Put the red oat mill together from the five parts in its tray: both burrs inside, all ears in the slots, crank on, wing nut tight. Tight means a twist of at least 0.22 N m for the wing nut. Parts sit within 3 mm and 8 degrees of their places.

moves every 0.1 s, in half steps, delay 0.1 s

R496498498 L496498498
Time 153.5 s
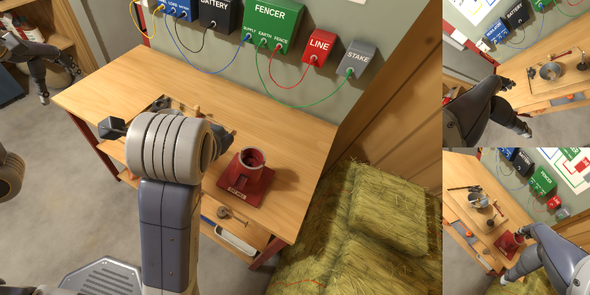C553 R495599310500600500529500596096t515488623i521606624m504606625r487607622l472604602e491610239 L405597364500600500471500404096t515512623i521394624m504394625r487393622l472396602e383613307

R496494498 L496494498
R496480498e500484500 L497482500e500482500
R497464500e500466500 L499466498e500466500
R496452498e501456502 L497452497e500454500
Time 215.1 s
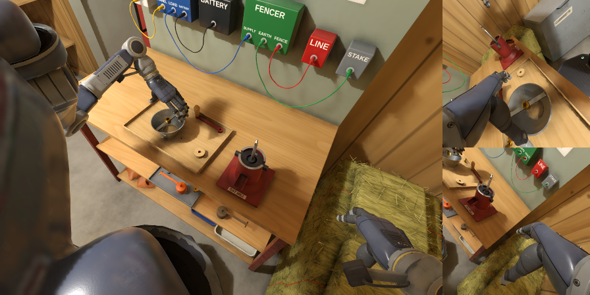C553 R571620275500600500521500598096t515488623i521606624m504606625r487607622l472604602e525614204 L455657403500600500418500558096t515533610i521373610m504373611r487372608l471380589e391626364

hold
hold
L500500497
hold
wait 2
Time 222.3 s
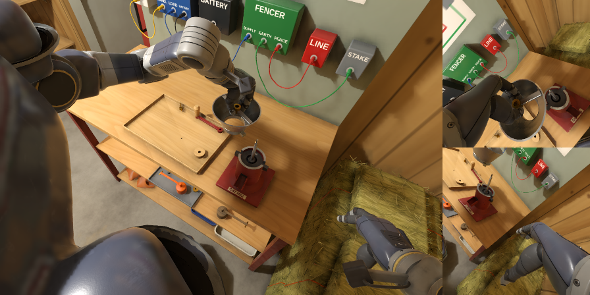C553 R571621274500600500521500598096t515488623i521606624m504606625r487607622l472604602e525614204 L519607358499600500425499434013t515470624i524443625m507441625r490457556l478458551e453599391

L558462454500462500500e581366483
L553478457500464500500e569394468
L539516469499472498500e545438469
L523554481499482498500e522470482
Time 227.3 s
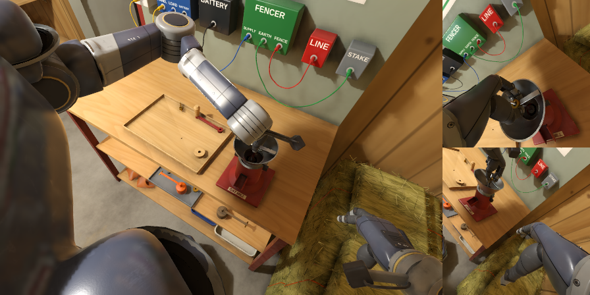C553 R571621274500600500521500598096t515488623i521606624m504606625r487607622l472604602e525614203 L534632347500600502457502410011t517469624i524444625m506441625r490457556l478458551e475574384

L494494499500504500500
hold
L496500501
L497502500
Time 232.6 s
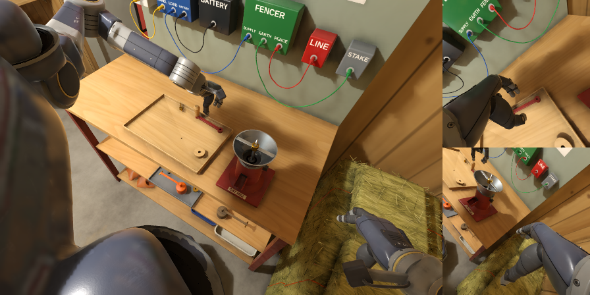C553 R571620274500600500521500598096t515488623i521606624m504606625r487607622l472604602e525614204 L500646398500600500444500417046t515484625i524422626m506422625r490460566l478461559e415571405

L447546578499506498500e440500486
L451542576500504500500e454498488
L456538569500504500500e466502489
L461534560e472502491
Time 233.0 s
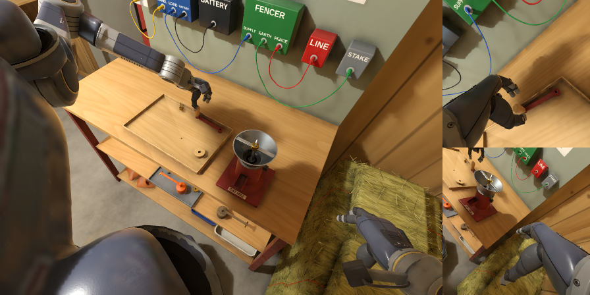C553 R571620274500600500521500598096t515488623i521606624m504606625r487607622l472604602e525614204 L487657417500600500441499420046t515484625i524422626m506422625r490460566l478461559e401571402

L471524541502502499500e485504494
L485510517
hold
hold
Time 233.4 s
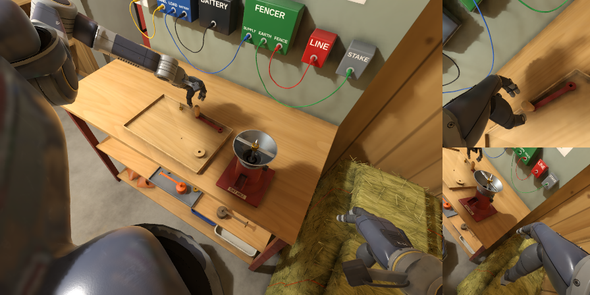C553 R571620275500600500521500598096t515488623i521606624m504606625r487607622l472604602e525614204 L482661425500600500439500420046t515484625i524422626m506422625r490460566l478461559e397571401

hold
hold
hold
L502498496
hold
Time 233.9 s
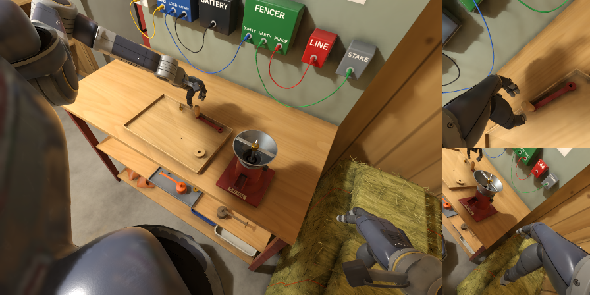C553 R571621274500600500521500598096t515488623i521606624m504606625r487607622l472604602e525614204 L482661425500600500439500420046t515484625i524422626m506422625r490460566l478461559e397572401

hold
hold
L499516496
L499534496
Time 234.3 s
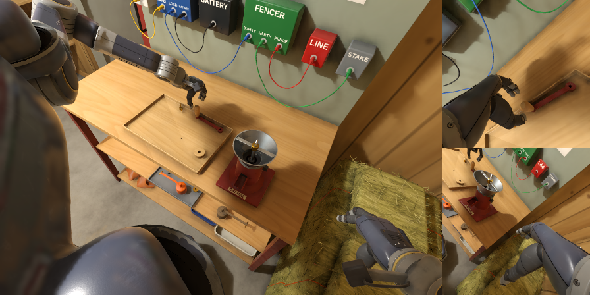C553 R571620274500600500521500598096t515488623i521606624m504606625r487607622l472604602e525614204 L483661424500600500440500420046t515484625i524422626m506422625r490460566l478461559e397572401

L499542496
L500542497
L499534498e510524500
L497524497500500500500
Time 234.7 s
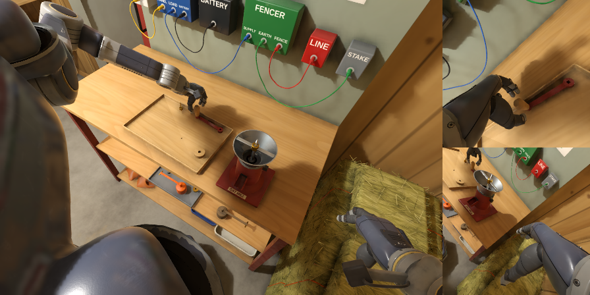C553 R571620274500600500521500598096t515488623i521606624m504606625r487607622l472604602e525614204 L483669424500600500440500420046t515484625i524422626m506422625r490460566l478461559e398579400

L499512498
hold
hold
hold
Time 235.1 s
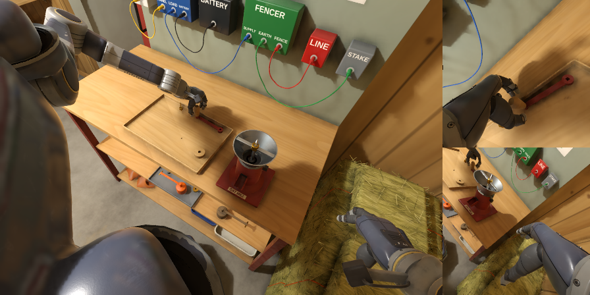C553 R571620274500600500521500598096t515488623i521606624m504606625r487607622l472604602e525614204 L483673424500600500439500420046t515484625i524422626m506422625r490460566l478461559e399581400

Lt500495500i500505500m500505500
hold
Lt500495500i500506500m500505500
Lt500495500i500506500m500505500
Lt500495500i500506500m500505500
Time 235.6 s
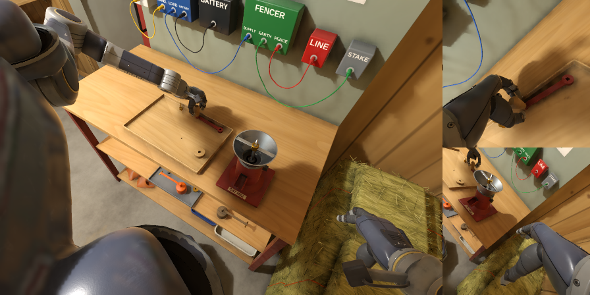C553 R571620274500600500521500598096t515488623i521606624m504606625r487607622l472604602e525614204 L483673424500600500439500420036t515479625i524428626m506428625r490460566l478461559e399581400

Lt500495500i500506500m500505500
Lt500495500i500506500m500505500
Lt500495500i500506500m500505500
Lt500495500i500506500m500505500
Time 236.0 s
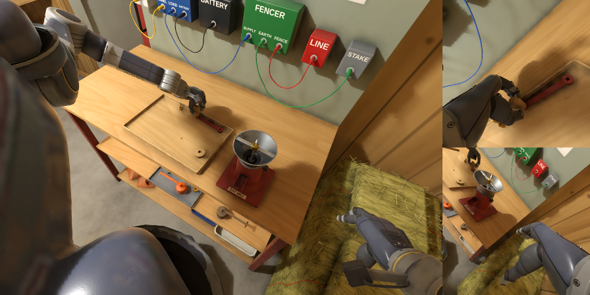C553 R571620274500600500521500598096t515488623i521606624m504606625r487607622l472604602e525614204 L483673424500600500440500420023t515473625i524436626m506434625r490460566l478461559e399581400

Lt500495500i500506500m500505500
Lt500499500i499502500m500501500
Lt501491497i499504498m500504498r500500499
Lt502482494i498508497m500507496r500500497l501500497
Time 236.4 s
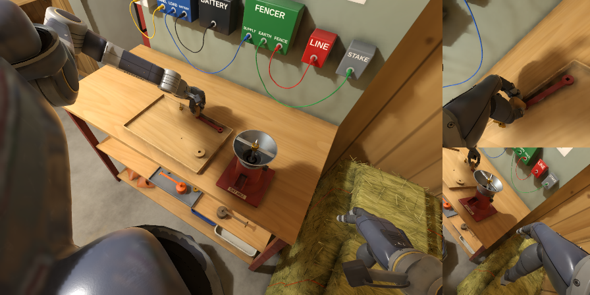C553 R571620274500600500521500598096t515488623i521606624m504606625r487607622l472604602e525614204 L483673424500600500439500420017t515471625i524440626m506437626r490460566l478461559e399581400

Lt502476491i498511496m499511495
Lt502478492i498511496r500500497
Lm499512495r500500497l501499498
Li498512496l501499498
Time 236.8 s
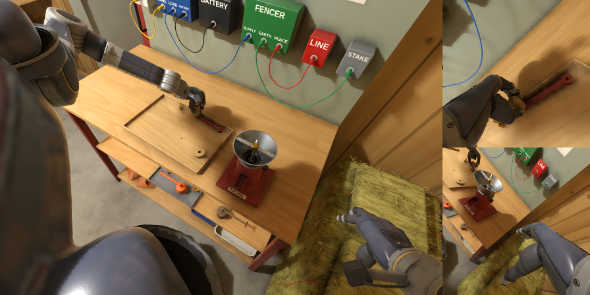C553 R571620274500600500521500598096t515488623i521606624m504606625r487607622l472604602e525614204 L483673424500600500439500420014t515468624i524441625m506438625r490460563l479461556e399581400

Lr500500497l500500498
Ll500500498
L499490498r500499497l500500498
L499478498
L499462498r500499498l500499498
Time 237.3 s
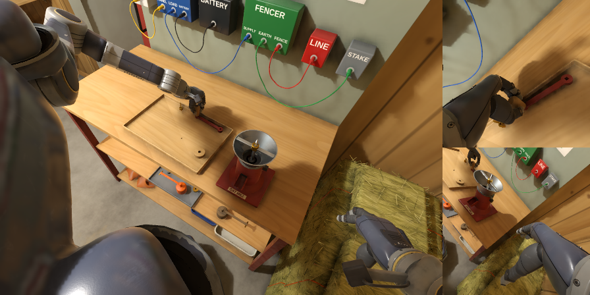C553 R571620275500600500521500598096t515488623i521606624m504606625r487607622l472604602e525614204 L483673424500600500439500420013t515468624i524441625m505438625r490460559l479460553e399581400

L501448494
L506432488e501448507
L510422477r500499499l500499499e502444506
L514416463499498498500e504446505
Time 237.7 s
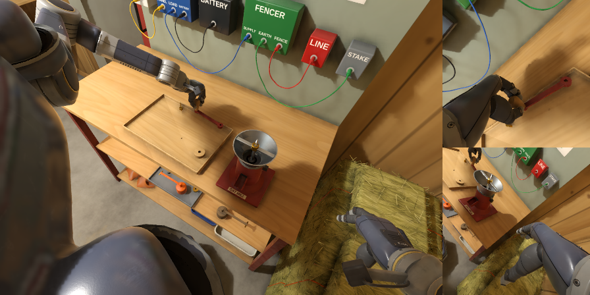C553 R571621275500600500521500598096t515488623i521606624m504606625r487607622l472604602e525614204 L484662423500600500440500420013t515468624i524441626m505438625r490459557l478459551e398573401

L517418448e507452502
L522420438499500498500r499498499e515456503
L523420436499500498500e518458503
L523420436499498498500e521458504
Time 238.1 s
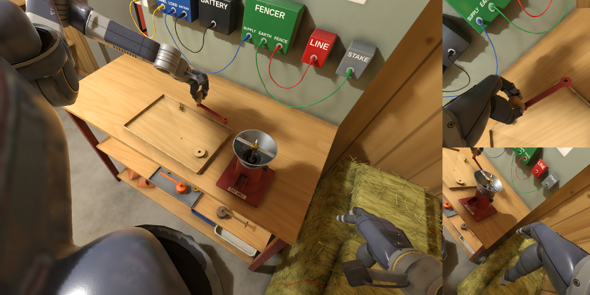C553 R571621274500600500521500598096t515488623i521606624m504606625r487607622l472604602e525614204 L488644413501600499440500420013t515468624i524441626m505438625r490458556l478458551e399562401

L523418436497498497500e527456501
L524420434e528466503
L526424433499498498500e535492508
L526430430500498497500e540502511
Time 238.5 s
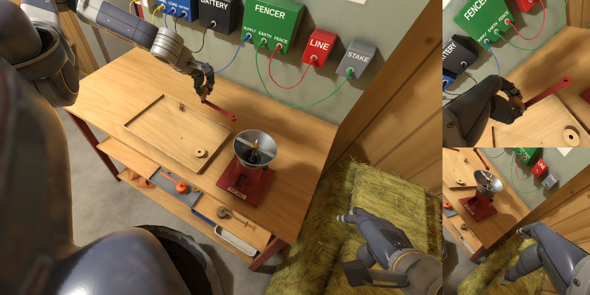C553 R571621274500600500521500598096t515488623i521606624m504606625r487607622l472604602e525614204 L493627398503600499441500419013t515468624i524441625m505438625r490457556l478458551e404554402

L525436426e550510514
L525444423497498497500e569504509
L531452421e580488507
L531460424497498497500e587482499
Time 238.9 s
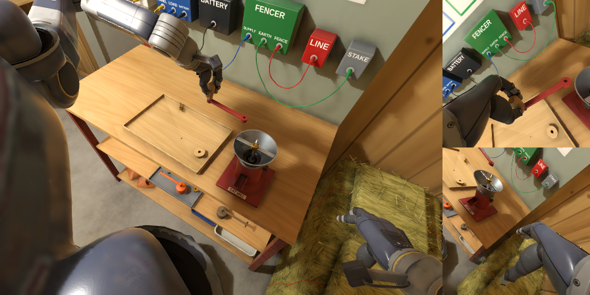C553 R571621274500600500521500598096t515488623i521606624m504606625r487607622l472604602e525614204 L498614385504600499442502418013t515468624i524441625m505438625r490457556l478458551e415554404

L528472429e583484495
L520490442e571492492
L514508463500500497500t501480493e551502493
L506516479e529506497
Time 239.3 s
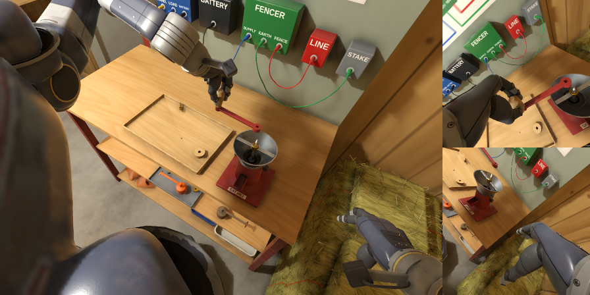C553 R571621274500600500521500598096t515488623i521606624m504606625r487607622l472604602e525614204 L505607369506600498443501418013t515468624i524441625m505438625r490457556l478458551e433551403

hold
hold
hold
hold
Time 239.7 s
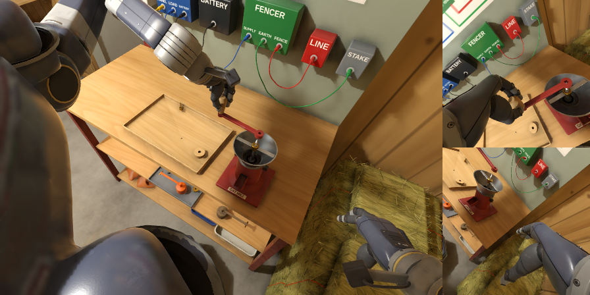C553 R571621274500600500521500598096t515488623i521606624m504606625r487607622l472604602e525614204 L507609365507600498444502418013t515468624i524442625m505438625r490457556l478458551e436552403

hold
hold
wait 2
L495510504499502496500
L495520504499504493500
